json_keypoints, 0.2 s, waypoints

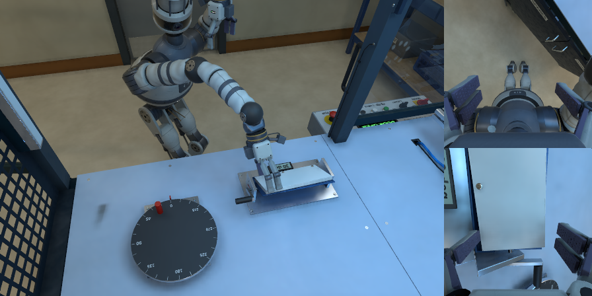R 668 -323 83, 48 -26 -84, 60 -60 53, 120. L 281 -2 308, 0 0 -100, 0 -100 0, 120. Camera 834 -853 850, -36 56 -75, 84 54 0
{"right": {"points": [611.2, -291.6, 183.4, 626.4, -281.2, 45.8, 710.4, -364.9, 119.6]}, "left": {"points": [281.0, -2.2, 427.6, 281.2, -72.2, 307.6, 281.1, 67.8, 307.6]}}

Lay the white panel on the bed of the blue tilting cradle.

{"right": {"points": [605.2, -285.5, 179.4, 620.2, -275.1, 41.8, 704.2, -358.9, 115.4]}, "left": {"points": [281.1, -2.1, 427.5, 281.3, -72.2, 307.6, 281.2, 67.8, 307.5]}}
